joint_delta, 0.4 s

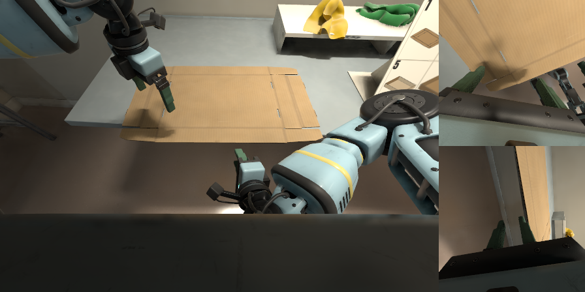R joints 111 18 -118 142 4 -112 29, 400 -54 -14, 86 13 -49, 50 0 87, 30. L joints 134 37 -91 100 -81 94 -157, 525 168 102, 0 0 -100, -65 -76 0, 110. Torso joints 304. Base. Head 0 60. Camera 212 0 387, 50 0 -87, 0 -100 0

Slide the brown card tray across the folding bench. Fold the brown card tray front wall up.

R379526516471258465357500 L500501500500500500500500
